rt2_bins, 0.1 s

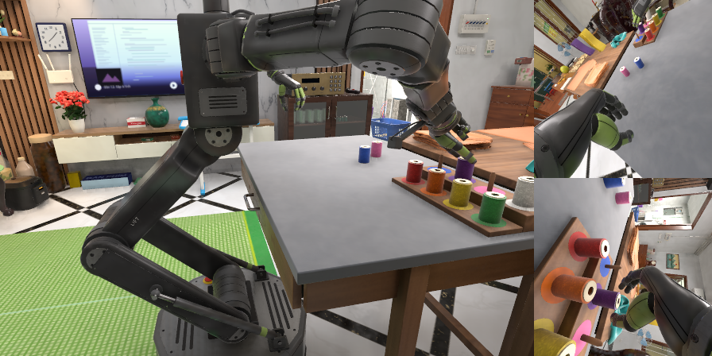R 571 -248 839, 71 -22 -67, 33 94 3, 48, tips 15 15 124, 24 78 125, 6 78 125, -10 40 66, -21 39 60. L 305 356 894, 7 -6 -100, -76 65 -9, 30, tips 15 -25 124, 21 -69 126, 4 -69 125, -12 -69 122, -28 -72 109. Base. Camera -14 -855 1041, 16 93 -33, 98 -18 -2

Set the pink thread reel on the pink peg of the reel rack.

0 127 133 138 129 129 126 127 128 128 128 128 128 128 128 128 128 128 128 128 128 128 128 128 128 128 128 128 128 177 128 128 128 128 128 128 128 128 128 128 128 128 128 128 128 128 128 128
